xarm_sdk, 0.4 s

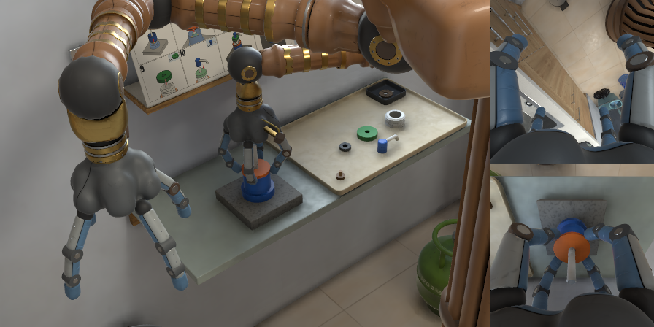R 446 435 110, 0 0 -100, 38 93 0, 68, tips 0 -44 178, 43 0 178, 0 44 178, -44 0 178. L -65 729 400, 0 0 -100, 57 -82 0, 195, tips 0 110 179, 110 0 179, 0 -110 179, -110 0 179. Camera -844 660 1107, 79 -12 -60, -21 -97 -8
right.set_servo_cartesian([446.1, 434.9, 109.6, -179.9, 0.0, 158.0])
right.set_gripper_position(296)
right.move_thumb(0.0, -43.9, 178.0)
right.move_index(43.5, 0.0, 178.1)
right.move_middle(0.0, 43.7, 178.3)
right.move_ring(-44.2, -0.3, 178.4)
left.set_servo_cartesian([-64.6, 728.6, 400.0, -179.8, 0.1, 34.8])
left.set_gripper_position(850)
left.move_thumb(0.0, 109.8, 178.8)
left.move_index(109.8, 0.0, 178.8)
left.move_middle(0.0, -109.9, 178.8)
left.move_ring(-109.8, 0.0, 178.8)

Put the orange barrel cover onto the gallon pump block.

right.set_servo_cartesian([446.1, 434.9, 109.5, -179.9, 0.0, 157.9])
right.set_gripper_position(363)
right.move_thumb(0.0, -52.0, 178.1)
right.move_index(51.8, -0.1, 178.2)
right.move_middle(0.0, 52.2, 178.5)
right.move_ring(-52.2, -0.3, 178.5)
left.set_servo_cartesian([-64.7, 728.8, 399.9, -179.8, 0.1, 34.7])
